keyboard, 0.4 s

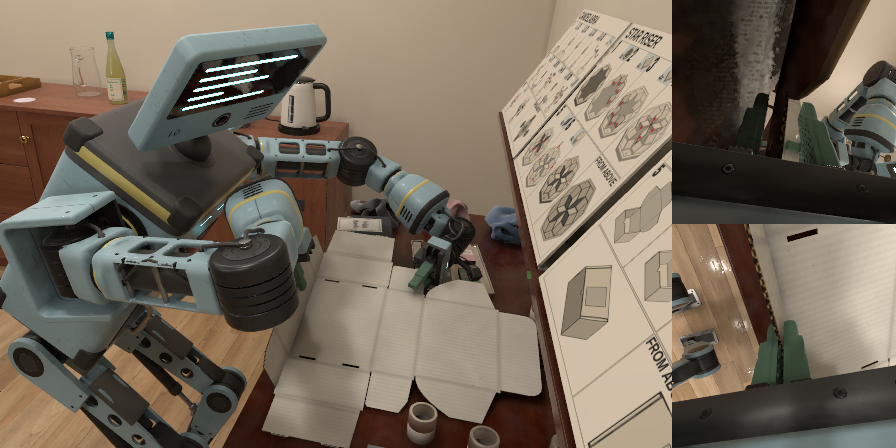R -54 564 905, 32 93 16, 92 -27 -27, 3. L 185 598 946, -56 22 -80, -5 -97 -24, 30. Base. Camera 669, 2 43 90, 100 -4 0

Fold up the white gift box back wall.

R> x3 L> a1 f2 s9
